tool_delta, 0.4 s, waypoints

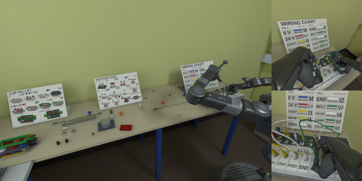R 816 649 1089, -57 82 -4, -12 -4 99, 1, tips 17 34 106, 24 54 108, 6 45 63, -10 43 56, -22 42 50. L 669 485 1041, 65 76 7, 11 0 -99, 12, tips 17 -28 106, 18 -66 108, 7 -43 75, -10 -40 66, -22 -39 59. Base. Camera 1496, -3 46 89, 100 6 0

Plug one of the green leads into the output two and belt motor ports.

R497501504500500500499t500509496i497491494r500500500l500500501 L500500500500500500501t500500500i500499500m500500500r500500500l500500500 B500500500
